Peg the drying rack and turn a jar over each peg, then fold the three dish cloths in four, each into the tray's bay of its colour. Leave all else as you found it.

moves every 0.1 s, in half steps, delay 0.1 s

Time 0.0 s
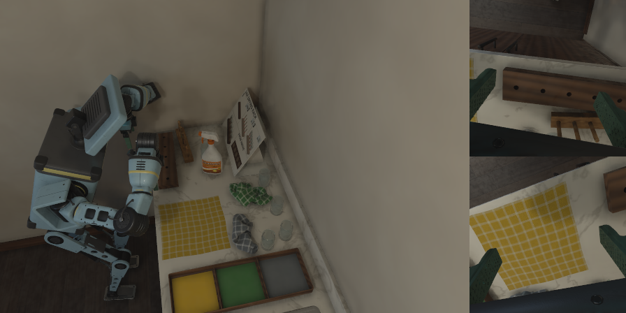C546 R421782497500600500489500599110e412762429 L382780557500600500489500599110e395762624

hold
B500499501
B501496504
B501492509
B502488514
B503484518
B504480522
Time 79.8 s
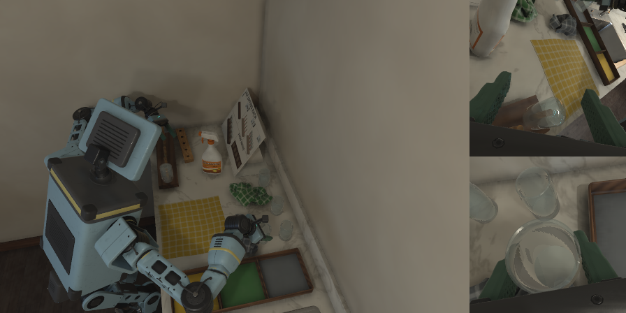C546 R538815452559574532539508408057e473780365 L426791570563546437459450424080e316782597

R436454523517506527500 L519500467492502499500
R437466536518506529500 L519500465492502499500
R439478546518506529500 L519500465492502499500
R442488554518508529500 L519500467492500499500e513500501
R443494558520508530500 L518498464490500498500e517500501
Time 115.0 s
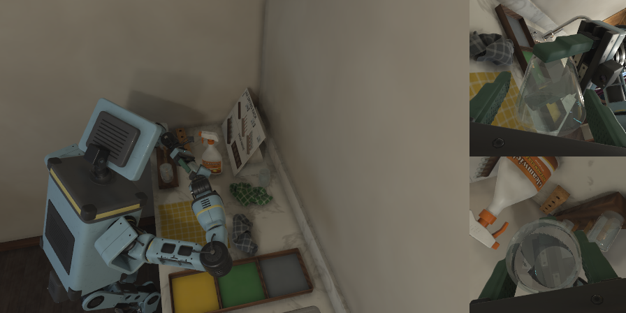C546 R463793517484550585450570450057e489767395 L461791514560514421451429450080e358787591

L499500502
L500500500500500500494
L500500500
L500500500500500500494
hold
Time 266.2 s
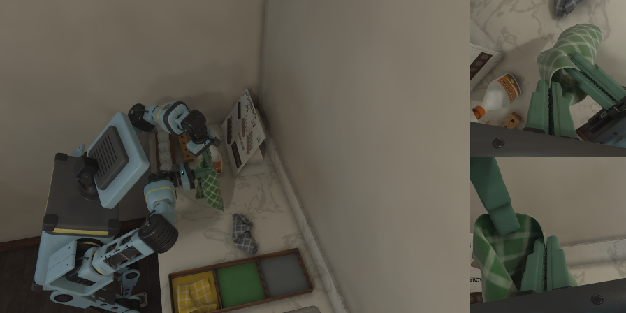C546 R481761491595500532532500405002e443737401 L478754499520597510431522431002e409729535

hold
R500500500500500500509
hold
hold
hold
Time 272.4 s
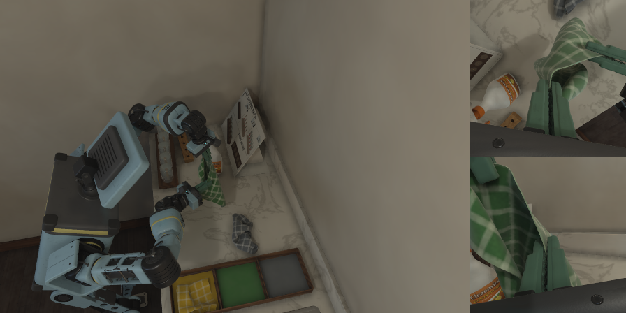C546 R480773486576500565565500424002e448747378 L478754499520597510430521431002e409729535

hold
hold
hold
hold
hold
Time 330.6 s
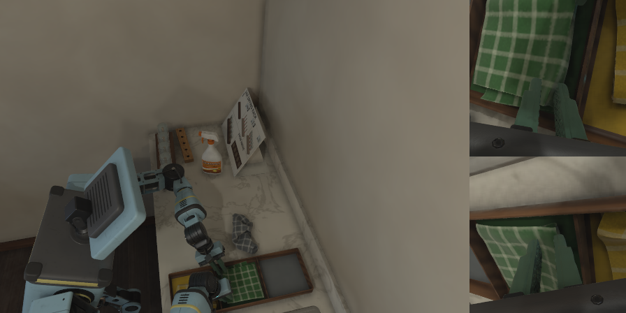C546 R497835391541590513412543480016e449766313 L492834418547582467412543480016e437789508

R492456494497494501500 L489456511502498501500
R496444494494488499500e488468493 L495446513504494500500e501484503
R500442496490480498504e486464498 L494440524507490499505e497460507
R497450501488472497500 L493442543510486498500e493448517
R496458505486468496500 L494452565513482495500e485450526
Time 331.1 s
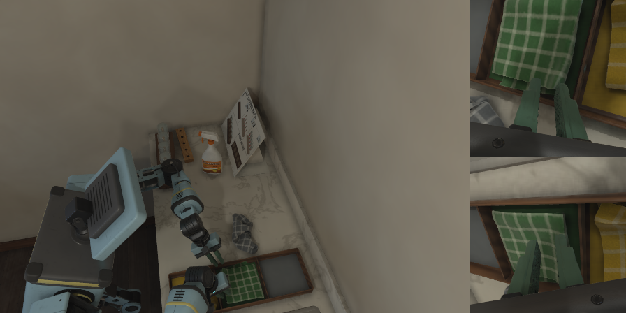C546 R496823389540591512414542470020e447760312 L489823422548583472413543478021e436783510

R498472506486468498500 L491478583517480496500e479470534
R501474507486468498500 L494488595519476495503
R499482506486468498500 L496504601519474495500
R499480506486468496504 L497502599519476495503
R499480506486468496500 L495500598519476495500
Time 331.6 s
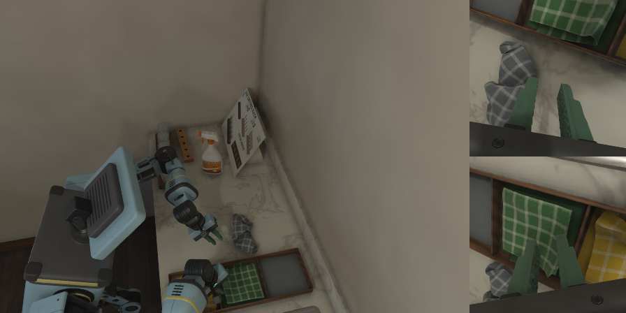C546 R495815391539591512429538440020e446755313 L488816444556583495420552468024e430775519

R499484508486468498500 L497504594519476495500
R501486509486468498500 L502510588518478494500
R501486509486470498500 L508520577515480496503
R499484506486470496500 L515532567514484497500e489506515
R499486506486468496504e498486510 L520540554512488498500
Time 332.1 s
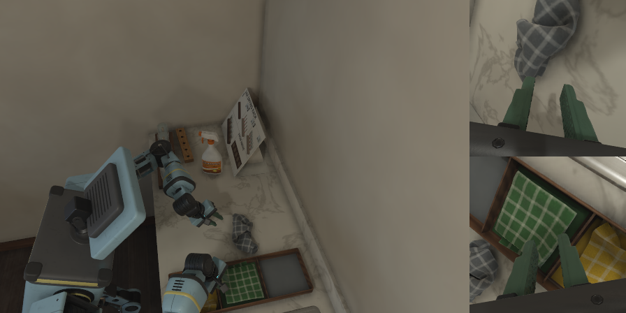C546 R495810393537592511452530418024e446753316 L488818469558579520431561462030e424775528

R499488506486468498500e498484510 L525540543508490497500
R501486509486468496500e502490512 L527542538505492498500
R501488509486468496500 L526546535505492498500
R501488509486468498500 L524546534505494498500
R501488509486468498500 L524544534505494498500
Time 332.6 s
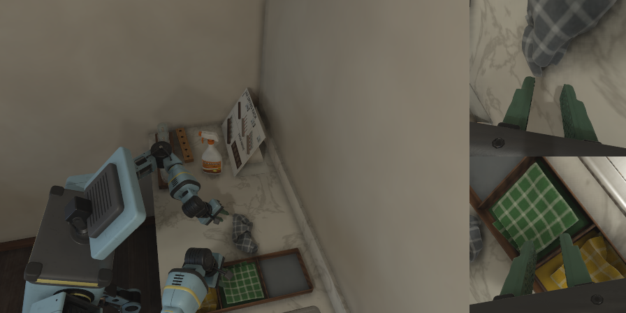C546 R495806395537592510480519404028e446751318 L494830482557576532435565460030e423779529

R499488508485468496500 L517534527504494500500
R499486506486468496504 L509514510
R499486506486468498500 L502502501
R499486506486470498500
R499490508488476497500
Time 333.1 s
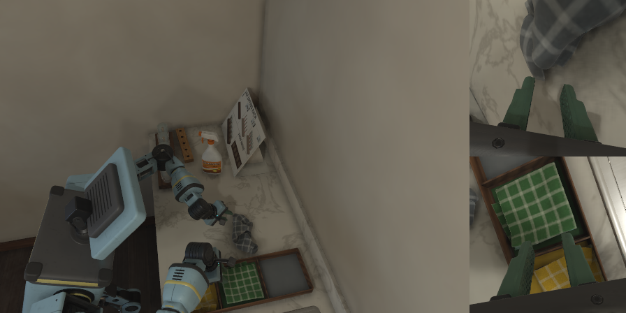C546 R495803397536593508511505401032e447749321 L498837487556575536437567460030e423783529

hold
hold
R501500498500500500503 L500500500
hold
R500500500502500501495
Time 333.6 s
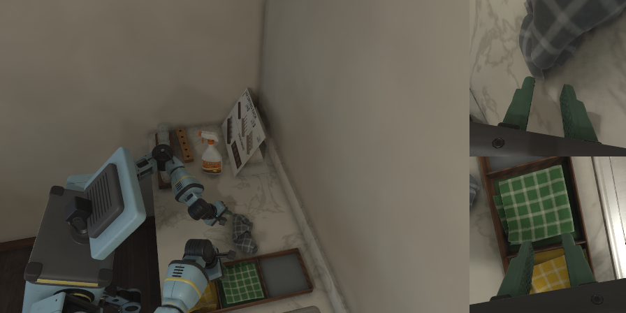C546 R495801398537593507522499402035e447749322 L498837487556575536437567460030e423783529

hold
R500500500500500500500
hold
hold
L510506507
L519514512
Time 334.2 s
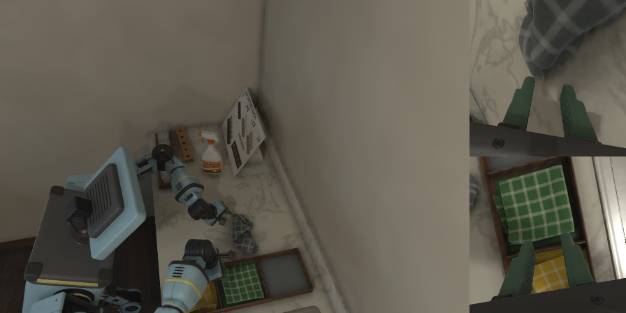C546 R495801398536593508522500402030e447749322 L498837487556575536437567460030e423783529

L522516514
L521512513
L521508513
L519504510
L518502510
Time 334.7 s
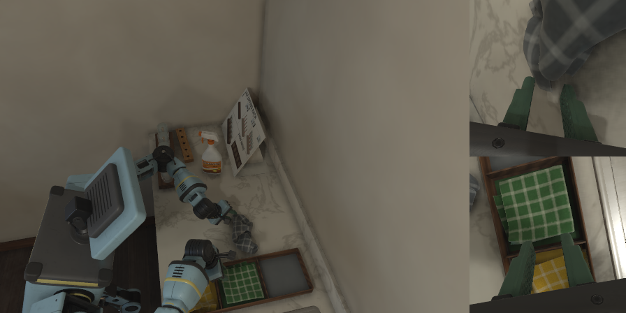C546 R495801398536593508522500402030e447749322 L503840490556575536437567460030e424784529

L517500512
L517500512
L515500511
hold
hold
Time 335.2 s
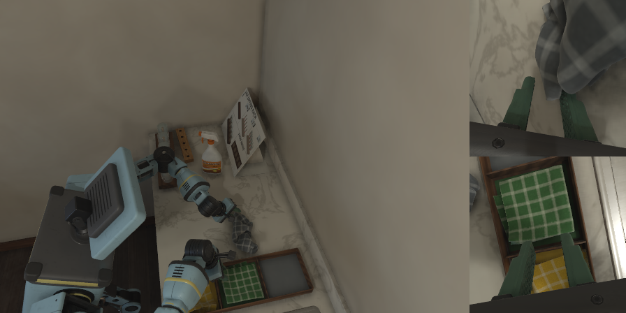C546 R495801398536593508522500402030e447749322 L508840494556575536437566460030e424785528

hold
hold
L498494499
L496490498
L497488497
L496490498
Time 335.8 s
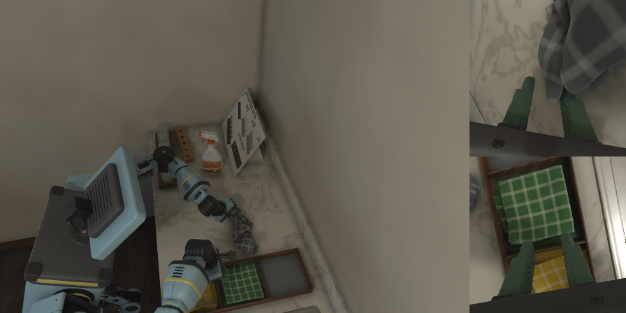C546 R495801398536593508522500402030e447749322 L508839493556575536437567460030e424784528

L498492499
hold
hold
hold
hold
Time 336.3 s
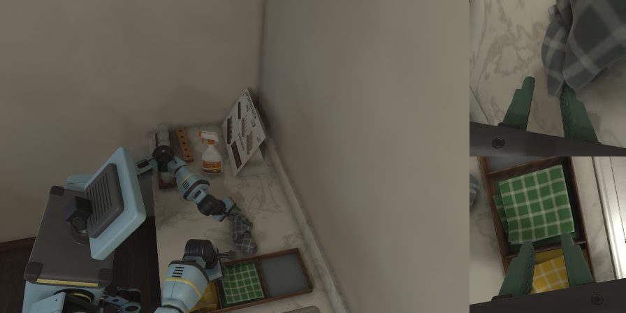C546 R495801398536593508522500402030e447749322 L507838493556575536437567460030e424783528

hold
L498504499
L498506499
L500508500
L503508503
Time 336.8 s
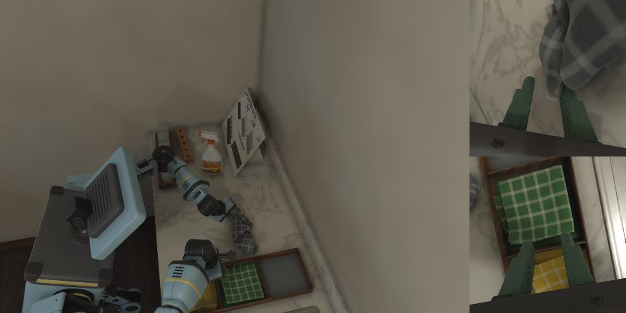C546 R495801398536593508522500402030e447749322 L507838493556575536437567460030e424784528

L501506503
hold
L500500500500500500492
hold
L500502500500500500492
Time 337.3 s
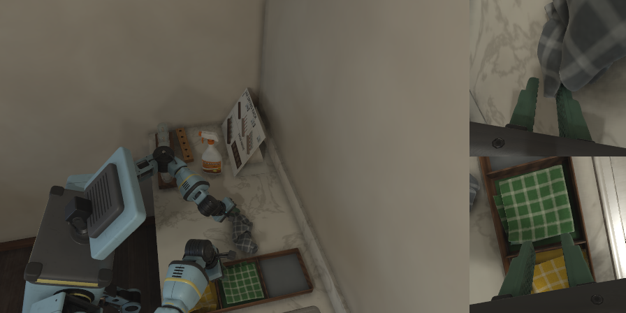C546 R495801398536593508522500402030e447749322 L507839493556575536437567460022e424784528

hold
hold
L500500500500500500494
hold
hold
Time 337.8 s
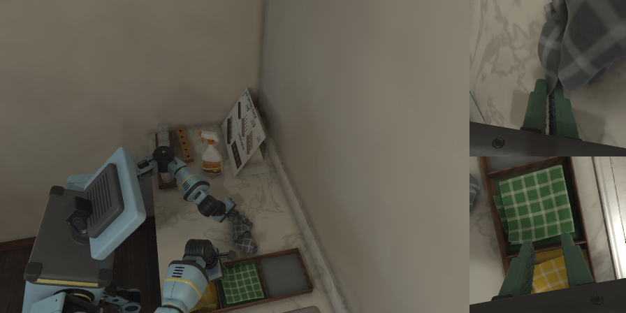C546 R495801398536593508522500402030e447749322 L507840493556575536437567460006e424784528

hold
L499500497500500500495
hold
L501502498
hold
hold
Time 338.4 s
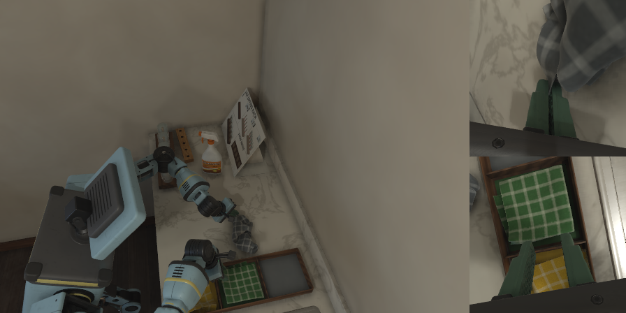C546 R495801398536593508522500402030e447749322 L507840493556575536437567460002e424785528

hold
R498494510502496496500 L496480500499500502500
R496488520503492493500 L493458501498502504500
R494486524504492491500 L492448503498502504500
R494488524506492492500 L493448501498500506500
R497488523506492492500 L494450499498500506500e497468503
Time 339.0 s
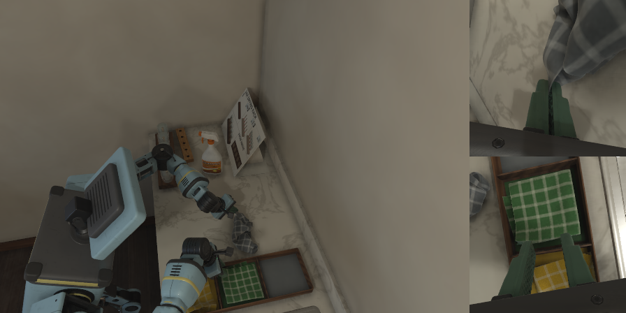C546 R494799402540591511526500403030e447748323 L506833493555576535436565460002e423781529

R500488522505490489500e496492500 L494450499498502506500
R497486523505490489500 L491450501498502506500
R494484524506490492500 L493446501498500506500
R494486524506492492500 L493444501498500506500
R497486523504492491500 L493438501497502507500
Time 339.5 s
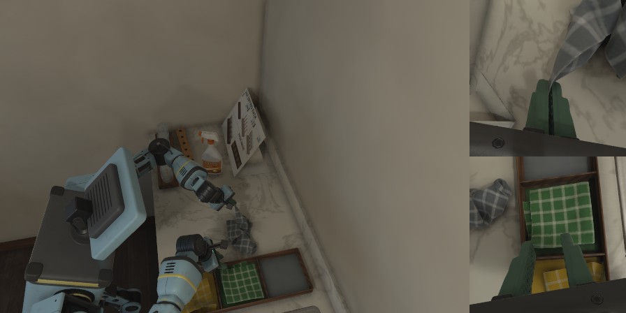C546 R493795408547586520535503407030e446747323 L504817493551580532432560459002e422772530

R497486523504490491500 L494434504497502507500
R496486524506490492500 L493432506497500507500
R496488524506492492500 L492428503497500507500
R497486523504492491500 L493426501497502507500
R497486523504490491500 L492426503497502507500
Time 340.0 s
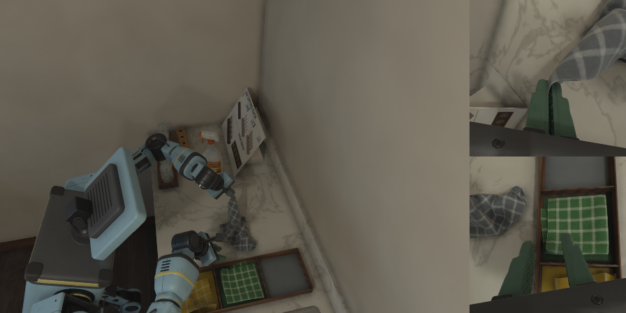C546 R492792414552581527542503409030e446746324 L502800494547583530428555458002e421766530

R497484523506490492500 L492426503497502507500
R495486522506492492500 L492424503497502507500e501458483
R495486522504492491500 L494426504499500508500e496458483
R495486522504490491500 L493426506497500507500
R496488524506490492500 L493428506497502507500
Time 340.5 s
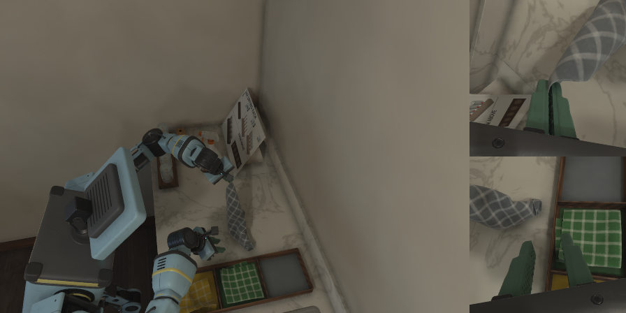C546 R491788420556575535550503413030e446746325 L500780495541587527424549457002e420756526

R496486524507492490500 L491428507498502506500
R494486524505492489500 L489434506498500506500
R494486524504490491500e498492506 L486436507498500506500
R497486523506490492500 L483440508e489462485
R497486523506492492500 L483442508498502504500e482456486
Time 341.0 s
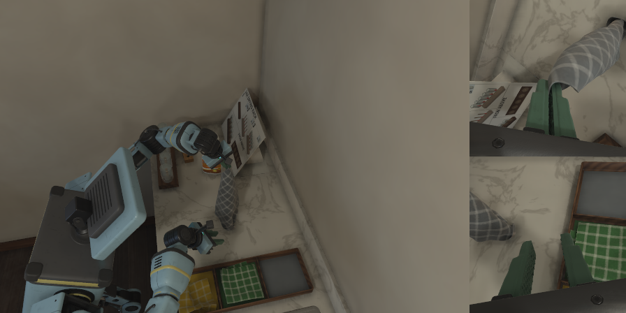C546 R490784427559568543558502418030e447745327 L497761497536590524421543457002e420747521

R495486522504492491500 L485440509498502504500
R495486522504490491500 L486440507498500504500
R495488522506490492500 L486444507498500504500
R495486522506492492500 L485442504498500504500
R496486520504492491500 L485446504498500504500
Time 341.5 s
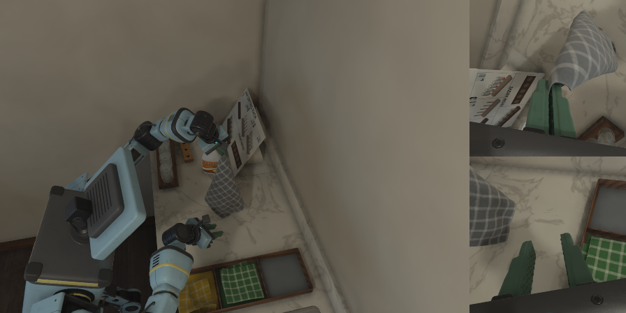C546 R489781433560561552565501424030e447745328 L493745499534592522419540457002e417737516

R496492514502494494500 L490466502
hold
hold
hold
hold
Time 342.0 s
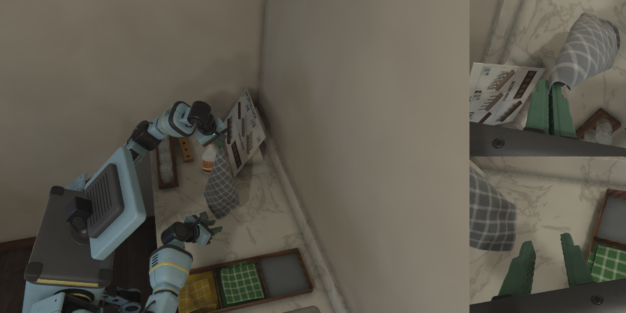C546 R488779436560558555568500426030e447746329 L491737500532592521418539457002e417733512

hold
hold
hold
hold
hold
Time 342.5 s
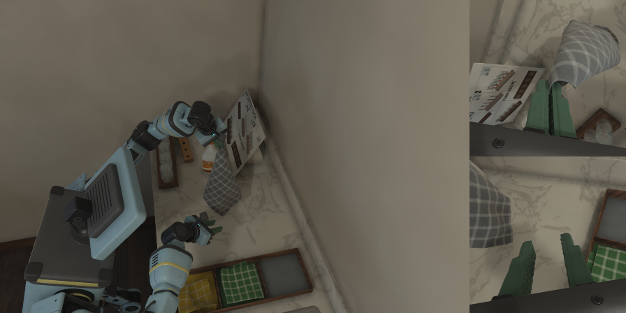C546 R488779436560558555568500426030e447746329 L491737500532592521419539457002e417733512

hold
hold
hold
hold
hold
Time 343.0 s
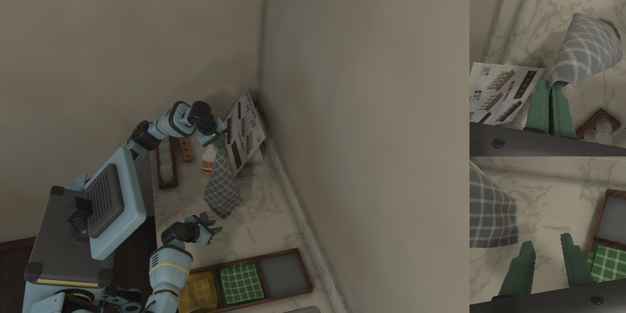C546 R488779436560558555568500426030e447746329 L491737500532592521419539457002e417733512

hold
hold
hold
hold
hold
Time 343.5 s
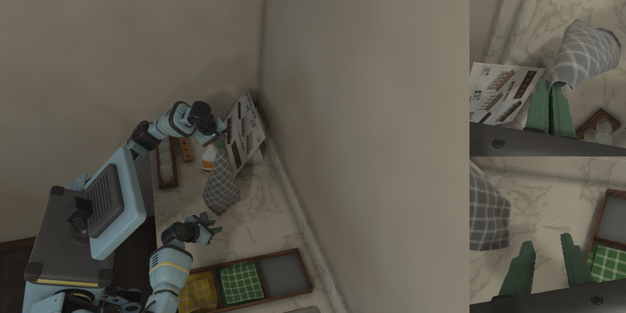C546 R488779436560558555568500426030e447746329 L491737500532592521419539457002e417733512

hold
hold
hold
hold
hold
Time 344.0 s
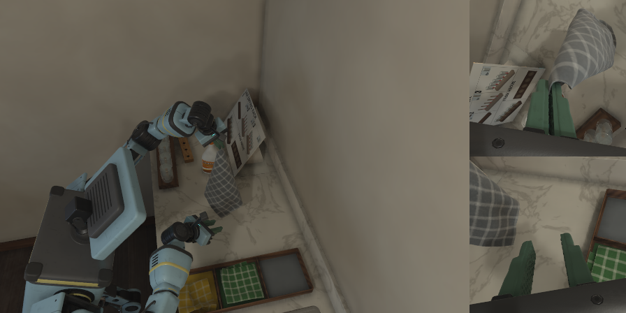C546 R488779436560558555568500426030e447746329 L491737500532592521419539457002e417733512

hold
hold
hold
hold
hold
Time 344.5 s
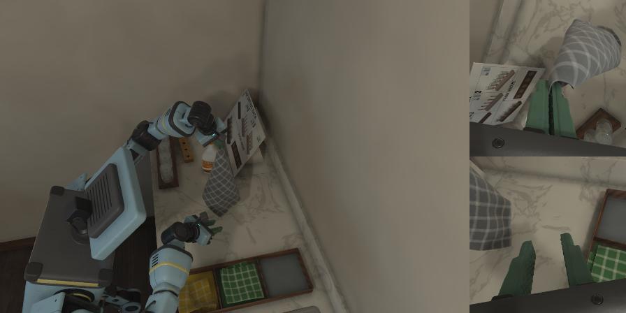C546 R488779436560558555568500426030e447746329 L491737500532592521419539457002e417733512

hold
hold
hold
hold
hold
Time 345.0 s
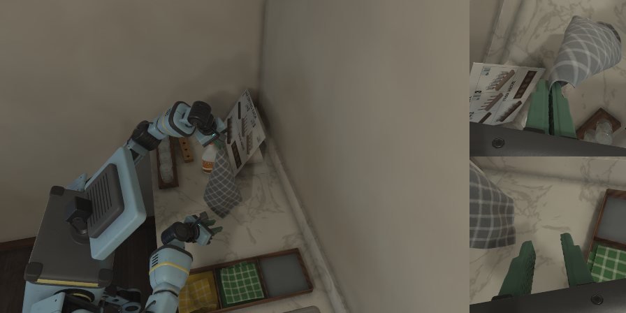C546 R488779436560558555568500426030e447746329 L491737500532592521419539457002e417733512

hold
hold
hold
hold
hold
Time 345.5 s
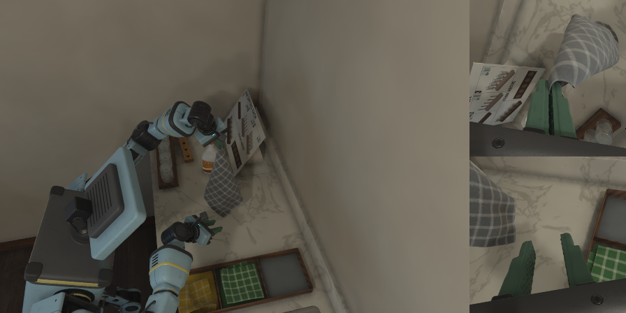C546 R488779436560558555568500426030e447746329 L491737500532592521419539457002e417733512

hold
hold
hold
hold
hold
